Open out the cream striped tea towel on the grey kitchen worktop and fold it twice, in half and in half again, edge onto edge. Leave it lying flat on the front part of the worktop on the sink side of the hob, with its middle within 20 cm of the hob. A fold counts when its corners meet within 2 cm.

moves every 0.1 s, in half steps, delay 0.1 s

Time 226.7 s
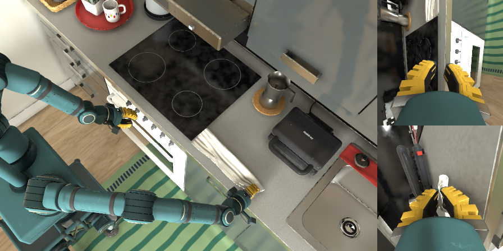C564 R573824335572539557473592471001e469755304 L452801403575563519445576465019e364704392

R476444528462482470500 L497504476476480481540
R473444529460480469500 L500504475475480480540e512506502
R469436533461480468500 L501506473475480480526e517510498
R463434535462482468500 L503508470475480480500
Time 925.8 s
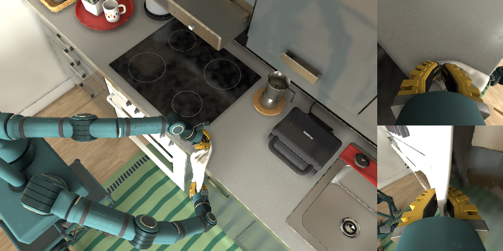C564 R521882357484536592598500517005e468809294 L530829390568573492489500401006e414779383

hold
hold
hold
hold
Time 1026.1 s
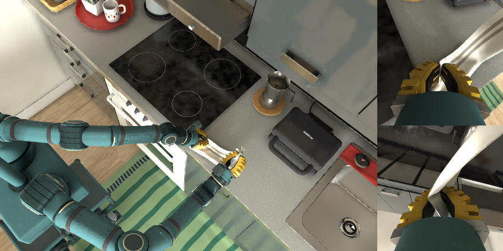C564 R557792357571466562448535578004e463777275 L526823389578562513517500401004e411765368

L490508493
L492508494
L493508496
L494506494
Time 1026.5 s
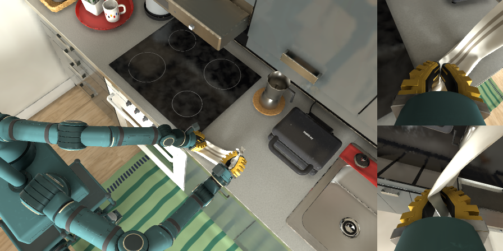C564 R557792357571466562448535578004e463777275 L525825388578562513517500401004e410763367

L496504498
hold
hold
L503500504
L503500506
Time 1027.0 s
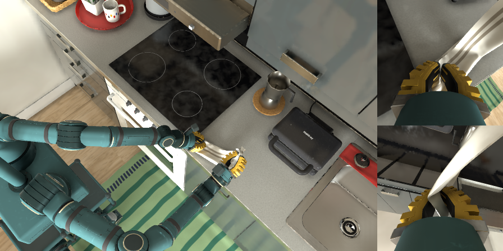C564 R557792357571466562448535578004e463777275 L524826387578562513517500401004e410762367

L506500510
L505498512
L507496513
L508496511
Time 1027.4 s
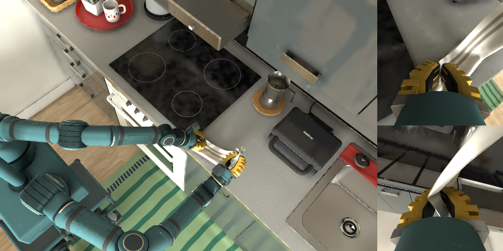C564 R557792357571466562448535578004e463777275 L525826389578562513517500401004e410763368

L508498511
L506500510
L502504505
L498510499
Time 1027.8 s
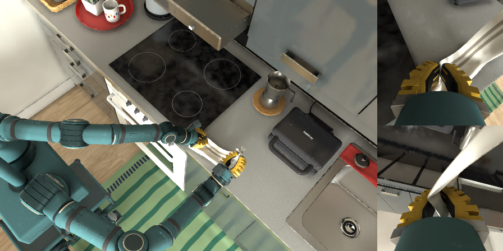C564 R557792357571466562448535578004e463776275 L526825391578562513517500401004e411765370

L498512492
L498510492
L496508491
L497506494
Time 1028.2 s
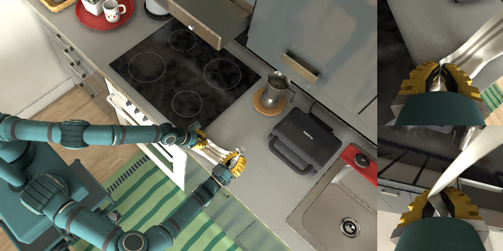C564 R557792357571466562448535578004e463777275 L526827391578562513517500401004e411766370

hold
hold
L500500500
hold
hold
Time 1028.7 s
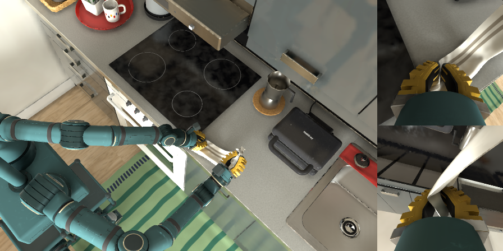C564 R557792357571466562448535578004e463777275 L526828390578562513517500401004e411766369

L500502500
L500504500500500500504
L499504502
L499502502500500500508
L498500504
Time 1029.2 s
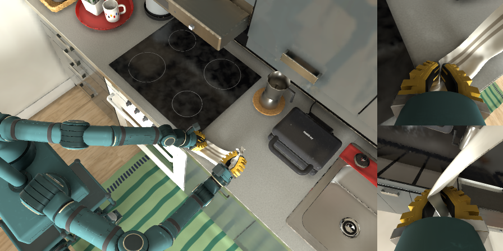C564 R557792357571466562448535578004e463777275 L525828390578562513517500401004e411766369

L497500505500500500507
L498500508
L499500506
L498500504
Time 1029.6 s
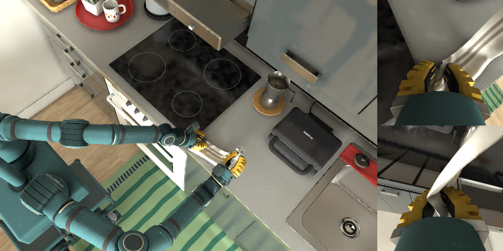C564 R557792357571466562448535578004e463777275 L525828391578562513517500401019e411765370

L499498502
L499498502
hold
hold
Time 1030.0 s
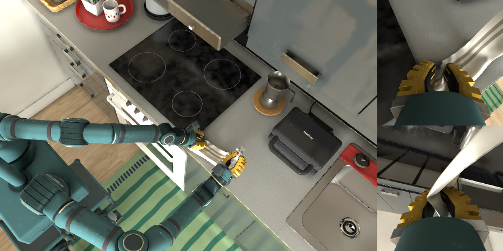C564 R557792357571466562448535578004e463777275 L525828391578562513517500401019e411764371

L500500500
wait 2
L500494500
L500488500
L500484500
L500482500
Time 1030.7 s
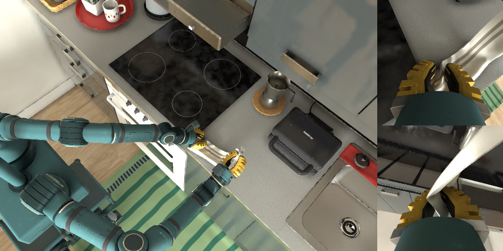C564 R557792357571466562448535578004e463777275 L525827392578561513517500401019e411764371

L500484500
L500486500
hold
hold
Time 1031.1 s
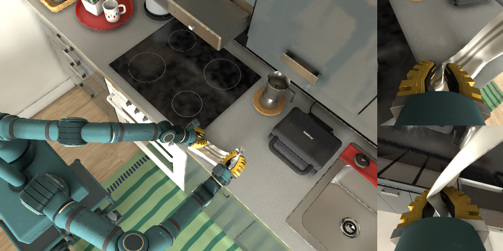C564 R557792357571466562448535578004e463777275 L525823392578562513517500401019e410762370

hold
L497496501
L492490502
L483484507500502500500
L475482509501504503500
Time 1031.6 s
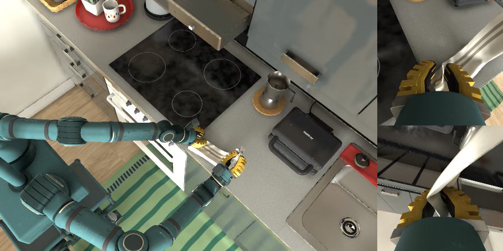C564 R557792357571466562448535578004e463777275 L524823392578561513517500401019e410760370

L467484514501506503500
L464488512500510504500
L461492513500512504500
L461492513499512506500
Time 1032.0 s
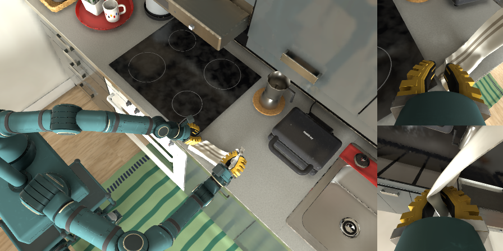C564 R557792357571466562448535578004e463777275 L518819394577563510513501401019e407749377

L459492512499512506500
L460492510500512504500
L462492511498512504500
L467492512498510504500
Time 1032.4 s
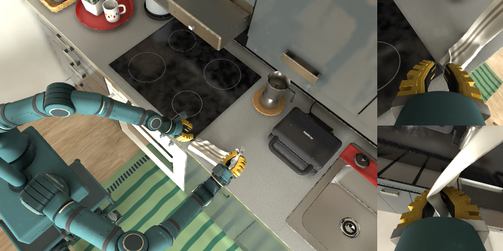C564 R557792357571466562448535578004e463777275 L510818396576565504504501400019e403739390

L475494509498508504500
L482496504501506503500
hold
L497500501
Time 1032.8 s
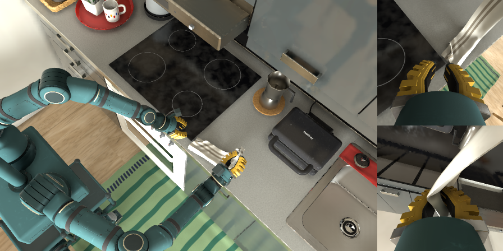C564 R557792357571466562448535578004e463777275 L504816398575567499498500400019e399734399

hold
hold
hold
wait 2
L505500498500500500496
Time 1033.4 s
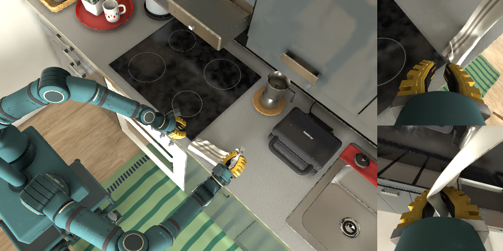C564 R557792357571466562448535578004e463777275 L504816398574567499498500400019e399734399

L514502496
L524506490499500497500
L533508486
L536508483500500496500
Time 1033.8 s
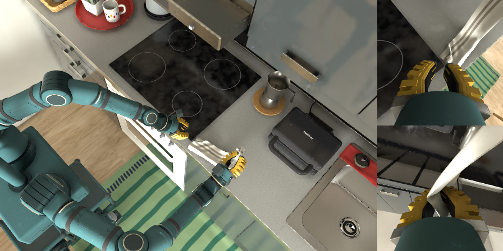C564 R557792357571466562448535578004e463777275 L507817397575566498498500400017e401736397

L540506481501498494500
L539508482501498494500
L542510482498498495500
L540510485
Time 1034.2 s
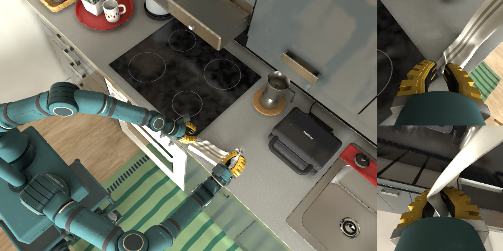C564 R557792357571466562448535578004e463777275 L515819393577564499499500400017e405743391

L538510484500500496500
L532510488
L527514492
L521514495
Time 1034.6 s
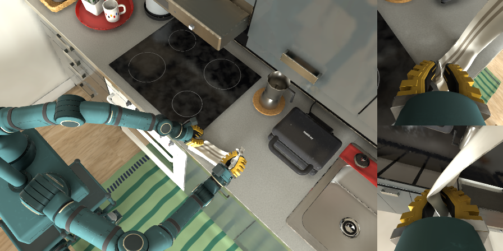C564 R557792357571466562448535578004e463777275 L523821390578562499499500400017e409752385

L514516499
L509516500
L504516500
L502512501
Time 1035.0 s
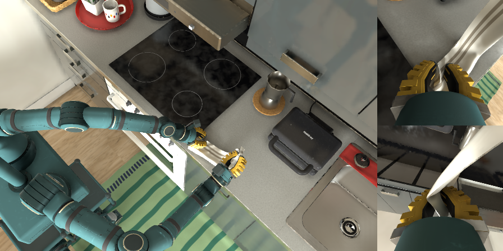C564 R557792357571466562448535578004e463777275 L525824390578562499499500400017e411758383

L500508500
hold
hold
hold
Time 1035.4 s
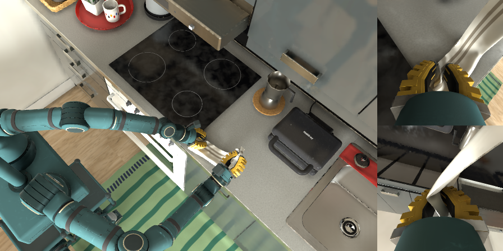C564 R557792357571466562448535578004e463777275 L525826390579562499499500400017e411760383

L499502497
L500506496
L499508493
L501506494
hold
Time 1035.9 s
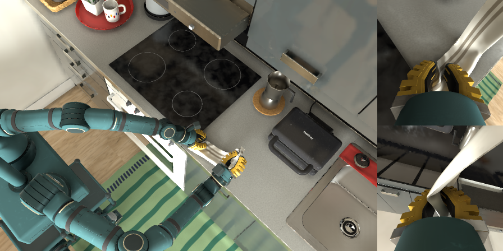C564 R557792357571466562448535578004e463777275 L525827389579562499499500400017e411760383

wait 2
L500502500
L500504500
L500506500
L500508500
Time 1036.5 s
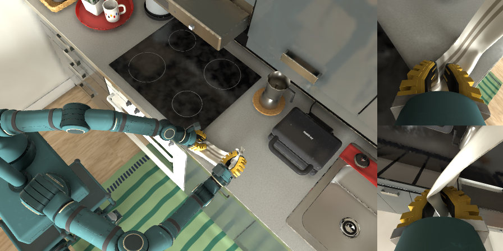C564 R557792357571466562448535578004e463777275 L526828389579562499499500400017e411761383

L500510500
L500510500
L500500500
hold
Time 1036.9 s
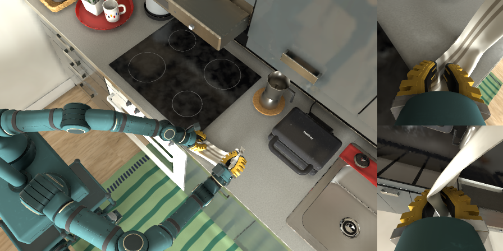C564 R556792357571466562448535578004e463777275 L526829389579562499499500400017e412761383

hold
hold
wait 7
L497502501
L497502501498498499503
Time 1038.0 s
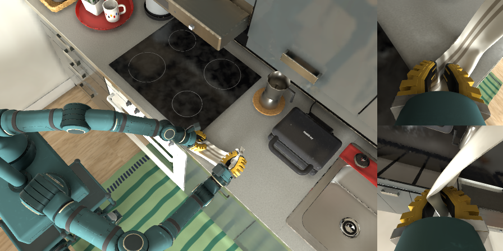C564 R557792357571466562448535578004e463777275 L526828389579562499499500400017e412761383

L499502502498494499500
L502502501500492500506
L503502499500490500500
L503502499500488500500
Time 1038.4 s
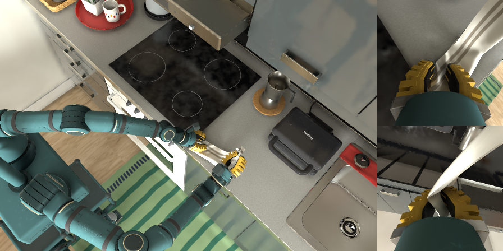C564 R556792357571466562448535578004e463777275 L525828389579562502503500400024e411761381

L504502500500486500500
L505502498500486500506
L505502498500486500500
L504502500500486500500
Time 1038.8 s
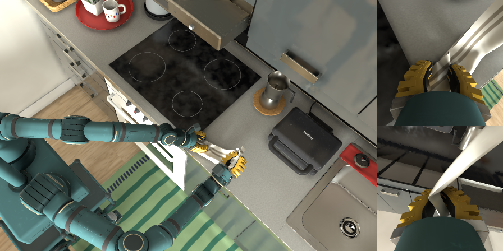C564 R556792357571466562448535578004e463777275 L526828389578562510513500401031e411765373

L504502500500488500500
L503500499500490500500
hold
hold
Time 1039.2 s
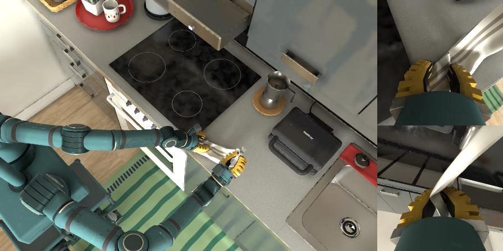C564 R557792357571466562448535578004e463777275 L527828389577562516520500402032e411770367

hold
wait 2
L500496500
L500488500
L500482500e495496488
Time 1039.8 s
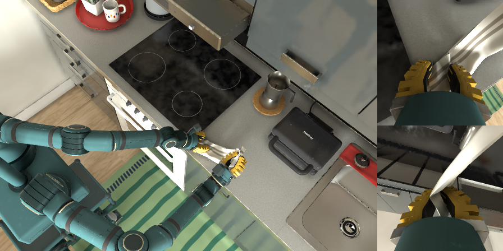C564 R557792357571466562448535578004e463777275 L527828389577562516521500402032e411770366

L500480500e496498486
L501480498e498496492
L503480499e496492498
L500488500e498492499
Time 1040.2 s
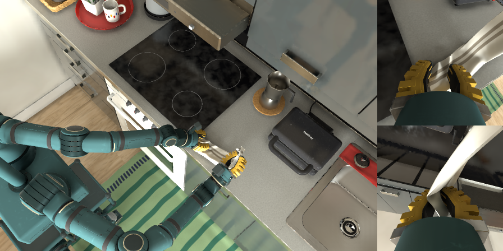C564 R557792357571466562448535578004e463777275 L527824389577562516520500402032e410769364

Le498496499
L500500500
hold
hold
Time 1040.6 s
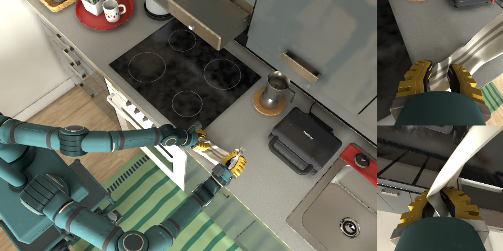C564 R557792357571466562448535578004e463777275 L527823389577562516521500402032e410768364

hold
L500500500
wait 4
L500500500500500500476
L497496501
L494490503
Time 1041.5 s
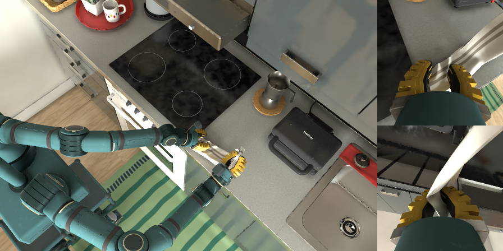C564 R557792357571466562448535578004e463777275 L527823389577562516521500402032e410768364

L486484509500504500500
L479482514501508503500
L473486517500514504500
L468492517500518504500
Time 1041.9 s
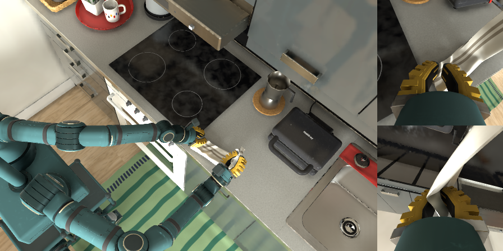C564 R557792357571466562448535578004e463777275 L523820391577562513517500401008e409761366

L465494518499520506500
L465496520499520506500
L467494519499522506500
L470496518500520504500
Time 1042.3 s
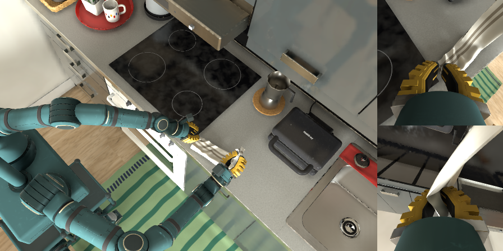C564 R557792357571466562448535578004e463777275 L516819394576565502503500400008e407747380

L477496513500516504500
L484498509500510504500
hold
L497502501500502500500
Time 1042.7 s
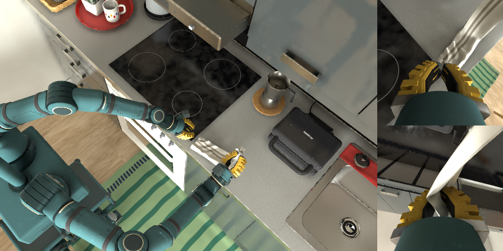C564 R557792357571466562448535578004e463777275 L512818397574567495493500400008e404742391

hold
L499500502
hold
hold
L500500500
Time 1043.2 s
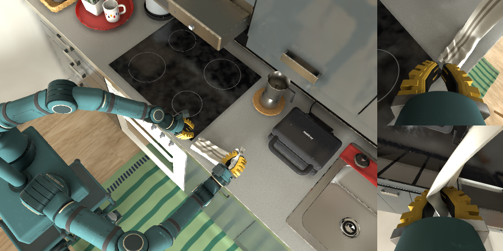C564 R557792357571466562448535578004e463777275 L512818397574567495493500400008e404741393

L504502497
L512504495500502500500
L520506493498506499500
L528508490499508497500
L531508489499508497500
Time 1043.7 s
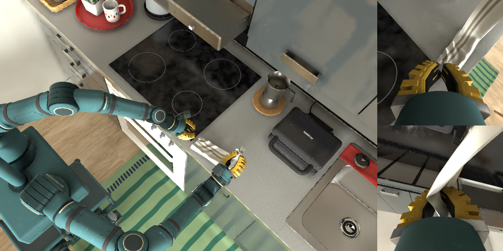C564 R557792357571466562448535578004e463777275 L514818396574567493491500400008e405744391

L531510489501508498500
L531508489499508497500
L531510489499508497500
L530510491499506497500
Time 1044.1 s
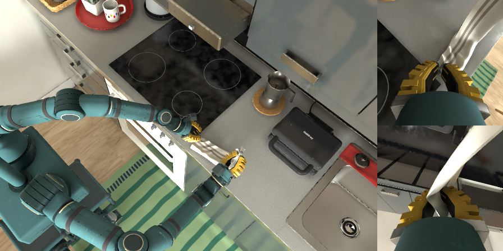C564 R557792357571466562448535578004e463777275 L520820394575566488485500401008e409751390

L528512490499506497500
L525516491
L520522493501502498500
L513522493
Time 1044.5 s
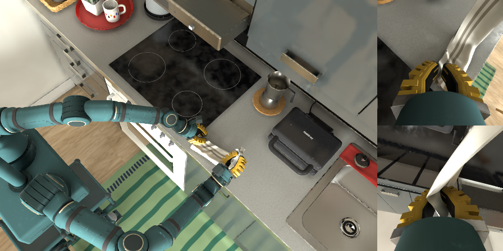C564 R557792357571466562448535578004e463777275 L526823392575565485481500402008e411761389

L506516497
L502512501
L500510500
hold
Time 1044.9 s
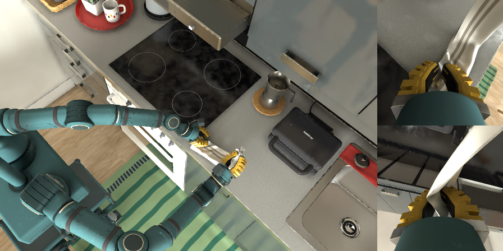C564 R557792357571466562448535578004e463777275 L528826391575564485481500402008e413766389

hold
L500500500
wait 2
L500502500
L500504500
L500504500
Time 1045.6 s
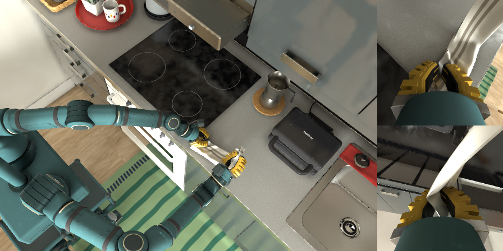C564 R557792357571466562448535578004e463777275 L528827391575564485481500402008e413766389

L500504500
L500504500
L500506500
L500506500
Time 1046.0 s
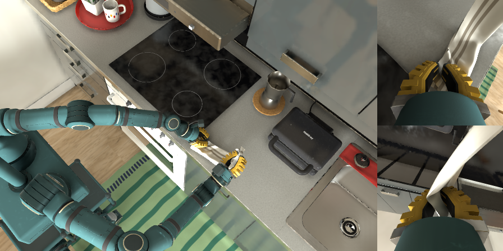C564 R557792357571466562448535578004e463777275 L528828391575564485481500402008e413767389

L500500500
hold
hold
hold
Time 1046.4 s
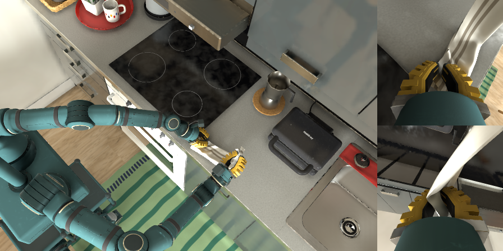C564 R557792357571466562448535578004e463777275 L528828391575564485481500402008e413767389

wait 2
R504502497498500499500
R510504494496500498500
R516506491493498496500
R523508487492498494500
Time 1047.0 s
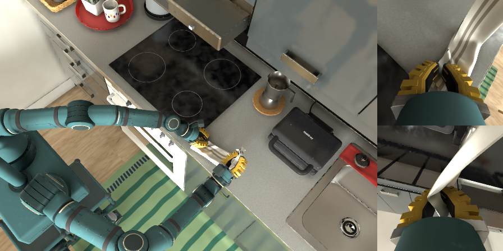C564 R557792357570467563448536578004e463777275 L528828391575564485481500402008e413767389

R527510483490498493500
R528512481489500492500
R527510483488500493500
R526510485489498494500
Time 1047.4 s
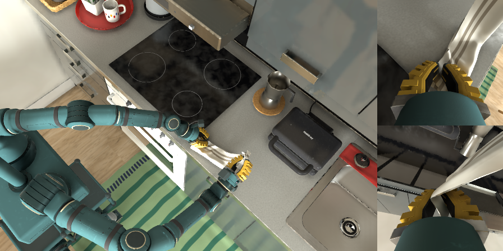C564 R563794354568467566449544574004e465778278 L528828391575564485481500402008e413767389

R524508485489498494500
R521508486491498495500
R517504489494500494500
R515506490494500494500
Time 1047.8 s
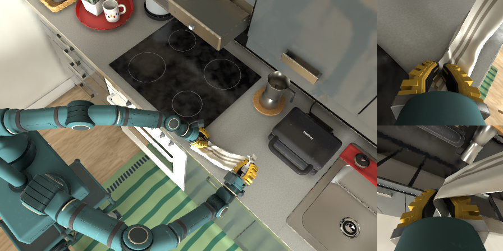C564 R568796351566469569450551570004e466778281 L528828391575564485481500402008e413767389

R514504491493498496500
R514502491493498496500
R510502494
R507502495498500499500
